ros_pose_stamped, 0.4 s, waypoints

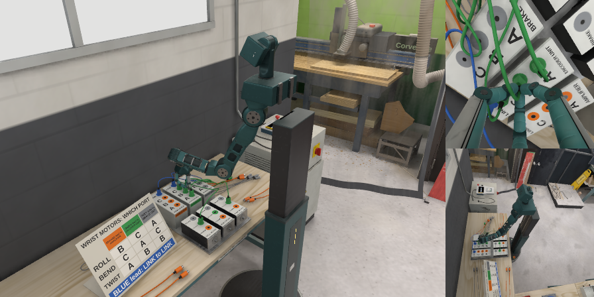R 467 107 157, 1 0 -100, -26 96 0, 4, tips 0 -12 151, 8 5 151, -8 4 150. Base. Camera -713 1184 1252, 56 -67 -48, -78 -63 -2
pose: {position: {x: 0.4666, y: 0.1069, z: 0.1567}, orientation: {x: -0.132, y: 0.991, z: -0.001, w: 0.006}}
gripper: {position: 0.0038}
thumb: {thumb_x: 0.0000, thumb_y: -0.0119, thumb_z: 0.1513}
index: {index_x: 0.0084, index_y: 0.0049, index_z: 0.1509}
middle: {middle_x: -0.0078, middle_y: 0.0045, middle_z: 0.1503}
base: {forward: 0.0000, left: 0.0000, turn_left: 0.000}

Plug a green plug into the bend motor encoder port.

pose: {position: {x: 0.4666, y: 0.1069, z: 0.1547}, orientation: {x: -0.128, y: 0.992, z: -0.004, w: 0.005}}
gripper: {position: 0.0000}
thumb: {thumb_x: 0.0000, thumb_y: -0.0079, thumb_z: 0.1496}
index: {index_x: 0.0034, index_y: 0.0018, index_z: 0.1480}
middle: {middle_x: -0.0033, middle_y: 0.0020, middle_z: 0.1485}
base: {forward: -0.0001, left: 0.0000, turn_left: 0.000}
